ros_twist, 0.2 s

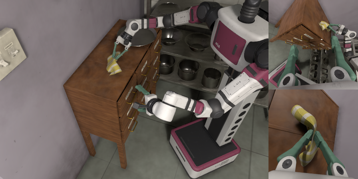R 540 -396 964, 67 21 -71, 64 -65 40, 2. L 549 -4 1007, 15 -87 -47, -12 -49 87, 100. Camera 813 621 1818, -24 -63 -74, -92 38 -3

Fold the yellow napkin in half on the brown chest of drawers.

right_twist: {linear: {x: -0.005, y: 0.006, z: -0.001}, angular: {x: 0.00, y: 0.02, z: 0.02}}
right_gripper: {position: 0.000}
left_twist: {linear: {x: 0.000, y: 0.000, z: 0.000}, angular: {x: 0.00, y: 0.00, z: 0.00}}
left_gripper: {position: 0.100}
